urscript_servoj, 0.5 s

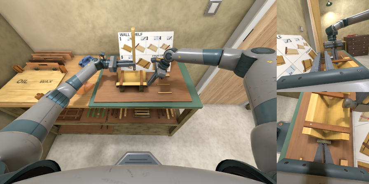R joints 86 33 -103 89 -78 56 -40, 655 -86 34, 0 40 -92, 100 1 0, 6. L joints 53 27 -52 65 -38 61 -88, 727 32 160, 5 -100 0, -100 -5 0, 15. Torso joints 681. Base. Head 0 52. Camera 132 0 598, 61 0 -79, 0 -100 0
servoj([1.5023, 0.5703, -1.7950, 1.5528, -1.3610, 0.9726, -0.6960]) # right
rq_move(242) # right
servoj([0.9242, 0.4775, -0.9002, 1.1355, -0.6654, 1.0712, -1.5397]) # left
rq_move(225) # left
set_torso([0.681])
set_base([0.000, 0.000, 0.0000])
set_head([-0.0011, 0.9083])

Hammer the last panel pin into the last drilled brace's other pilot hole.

servoj([1.4966, 0.5759, -1.7889, 1.5508, -1.3535, 0.9689, -0.7082]) # right
rq_move(248) # right
servoj([0.9236, 0.4772, -0.8991, 1.1359, -0.6640, 1.0712, -1.5404]) # left
rq_move(255) # left
set_base([0.000, 0.000, -0.0005])
